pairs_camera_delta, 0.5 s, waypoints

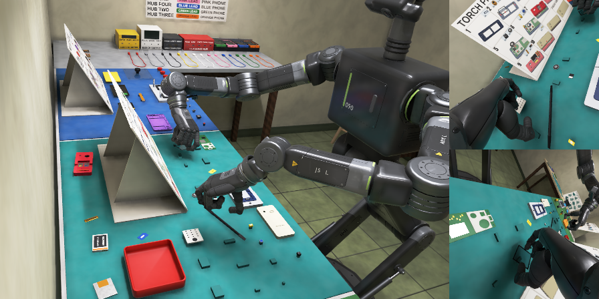R -143 -2 1267, -30 92 27, 75 40 -53, 19, tips 17 22 107, 17 68 108, 7 44 68, -10 41 61, -21 40 55. L -15 152 922, -11 87 47, 97 20 -14, 30, tips 16 -16 108, 16 -79 108, 6 -43 74, -10 -40 66, -21 -39 59. Base. Camera 634, 12 -88 -47

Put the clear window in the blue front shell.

R: position x=+71 y=+20 z=-56 rotation rx=-1.0 ry=+32.9 rz=+7.3 grip=-3 thumb thumb_x=+0 thumb_y=+1 thumb_z=-1 index index_x=+1 index_y=-3 index_z=-2 middle middle_x=+0 middle_y=+0 middle_z=+0 ring ring_x=+0 ring_y=+0 ring_z=+0 little little_x=+0 little_y=+0 little_z=+0 | L: position x=+0 y=+0 z=+0 grip=+1 thumb thumb_x=+0 thumb_y=+0 thumb_z=+0 index index_x=+0 index_y=+0 index_z=+0 middle middle_x=+0 middle_y=+0 middle_z=+0 ring ring_x=+0 ring_y=+0 ring_z=+0 little little_x=+0 little_y=+0 little_z=-1 | base forward=+0 left=+0 turn_left=+0.0
